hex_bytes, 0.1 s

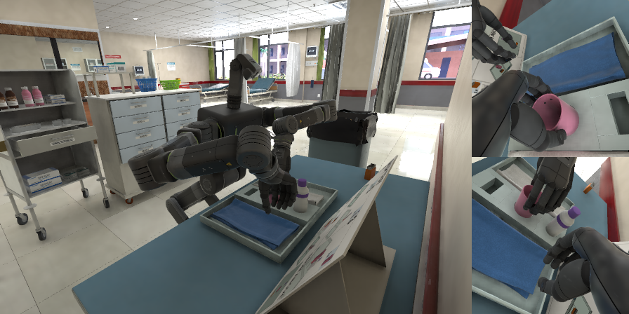R 88 343 556, 0 100 0, 63 0 77, 21, tips 15 28 125, 21 65 125, 4 65 125, -13 65 122, -27 67 109. L 118 382 741, -2 100 -1, 34 2 94, 51, tips 15 -15 124, 21 -80 125, 4 -81 125, -12 -75 122, -28 -77 109. Base. Camera 465, -1 34 94, 100 3 0

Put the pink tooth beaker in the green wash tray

800800800800800800C6A8008008008008008008008008008008008008008008008008008008008008009F77F486680D7FE7C38007F97DF800800800800800800800800800800
